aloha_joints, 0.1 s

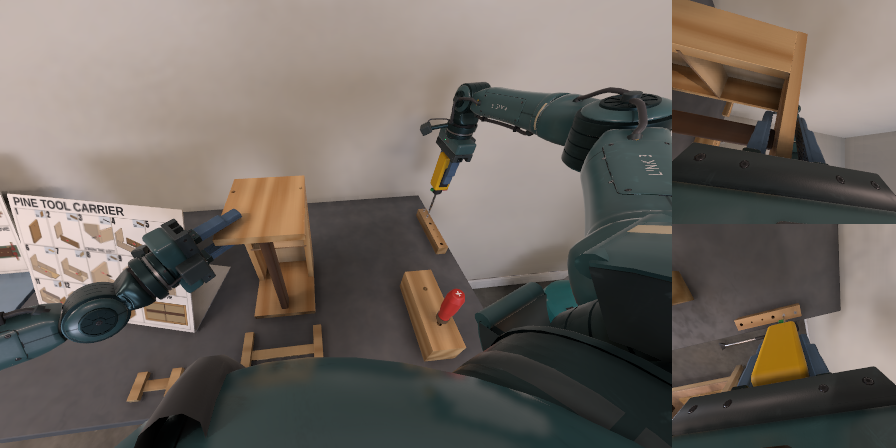R joints 99 61 -114 50 -77 81 -83, 502 -577 203, 0 0 -100, 94 -34 1, 42. L joints 82 48 -110 118 95 21 -111, 451 -6 291, 41 -91 0, 0 0 100, 32. Torso joints 480. Base. Head -26 45. Camera 103 -36 591, 64 -31 -70, -44 -90 0
[1.437, 0.839, -1.920, 2.054, 1.657, 0.374, -1.932, 0.29, 1.730, 1.063, -1.985, 0.873, -1.336, 1.406, -1.445, 0.38, 0.480, 0.000, 0.000, 0.000, -0.450, 0.781]

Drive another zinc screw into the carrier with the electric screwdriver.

[1.437, 0.840, -1.920, 2.056, 1.656, 0.375, -1.932, 0.29, 1.728, 1.063, -1.984, 0.876, -1.337, 1.403, -1.443, 0.29, 0.480, 0.000, 0.000, 0.000, -0.449, 0.781]
